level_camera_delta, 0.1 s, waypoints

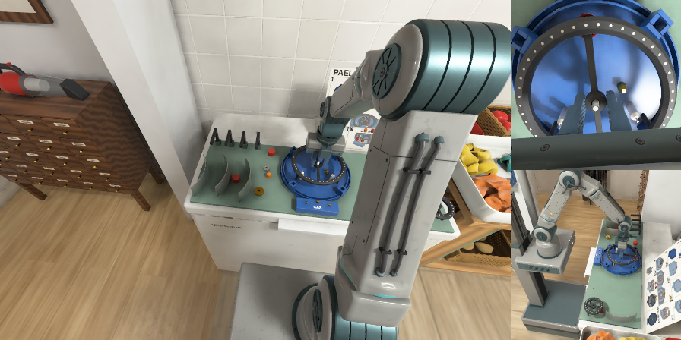R 217 585 492, 1 100 2, 99 0 -15, 26. Base. Camera 660, 0 78 62, 100 0 0

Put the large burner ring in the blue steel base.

R500508500500500500474 B500500500
